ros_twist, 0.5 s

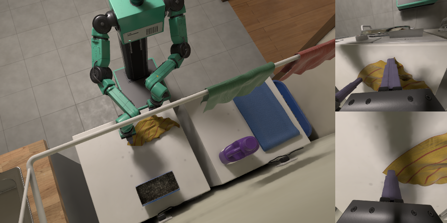R 609 -274 865, 21 -1 -98, 6 100 1, 0. L 496 -111 867, 11 -27 -96, 0 96 -27, 0. Camera 948 -281 2245, -29 18 -94, 40 92 6

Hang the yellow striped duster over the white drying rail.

right_twist: {linear: {x: 0.029, y: -0.013, z: 0.000}, angular: {x: -0.01, y: 0.02, z: -0.13}}
right_gripper: {position: 0.000}
left_twist: {linear: {x: -0.013, y: 0.001, z: -0.001}, angular: {x: 0.00, y: 0.00, z: 0.00}}
left_gripper: {position: 0.000}
